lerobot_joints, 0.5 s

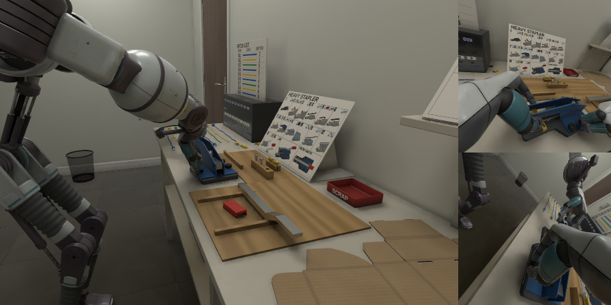R joints 117 66 -120 119 108 -32 -72, 552 -209 41, 25 5 -97, -18 98 1, 4, tips 23 39 152, 24 75 152, 9 54 89. L joints 85 54 -92 135 8 -54 128, 559 -4 103, 11 -69 -71, -99 -16 0, 17, tips 21 -32 153, 23 -84 155, 9 -55 93. Torso joints 464. Camera 534 -1142 385, 14 95 -30, 99 -14 0
{"right_j1.pos": 116.6, "right_j2.pos": 66.3, "right_j3.pos": -120.3, "right_j4.pos": 119.0, "right_j5.pos": 107.9, "right_j6.pos": -32.3, "right_j7.pos": -72.3, "right_grip.pos": 4, "right_thumb_x.pos": 23.3, "right_thumb_y.pos": 39.4, "right_thumb_z.pos": 151.8, "right_index_x.pos": 24.2, "right_index_y.pos": 74.6, "right_index_z.pos": 152.4, "right_middle_x.pos": 9.0, "right_middle_y.pos": 53.9, "right_middle_z.pos": 89.4, "left_j1.pos": 84.6, "left_j2.pos": 53.9, "left_j3.pos": -92.0, "left_j4.pos": 134.9, "left_j5.pos": 8.0, "left_j6.pos": -53.8, "left_j7.pos": 127.9, "left_grip.pos": 15, "left_thumb_x.pos": 21.3, "left_thumb_y.pos": -31.7, "left_thumb_z.pos": 153.3, "left_index_x.pos": 22.9, "left_index_y.pos": -84.2, "left_index_z.pos": 154.6, "left_middle_x.pos": 8.6, "left_middle_y.pos": -54.6, "left_middle_z.pos": 93.1, "t1.pos": 463.5}

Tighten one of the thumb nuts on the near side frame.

{"right_j1.pos": 116.7, "right_j2.pos": 65.7, "right_j3.pos": -119.8, "right_j4.pos": 118.5, "right_j5.pos": 108.1, "right_j6.pos": -32.5, "right_j7.pos": -72.0, "right_grip.pos": 21, "right_thumb_x.pos": 21.8, "right_thumb_y.pos": 29.1, "right_thumb_z.pos": 153.5, "right_index_x.pos": 21.5, "right_index_y.pos": 94.3, "right_index_z.pos": 155.6, "right_middle_x.pos": 8.0, "right_middle_y.pos": 54.8, "right_middle_z.pos": 92.6, "left_j1.pos": 84.5, "left_j2.pos": 54.0, "left_j3.pos": -92.0, "left_j4.pos": 134.8, "left_j5.pos": 8.0, "left_j6.pos": -53.6, "left_j7.pos": 127.9, "left_grip.pos": 15, "left_thumb_x.pos": 21.5, "left_thumb_y.pos": -31.2, "left_thumb_z.pos": 152.8, "left_index_x.pos": 22.5, "left_index_y.pos": -84.3, "left_index_z.pos": 154.3, "left_middle_x.pos": 8.6, "left_middle_y.pos": -54.5, "left_middle_z.pos": 93.1, "t1.pos": 463.5}
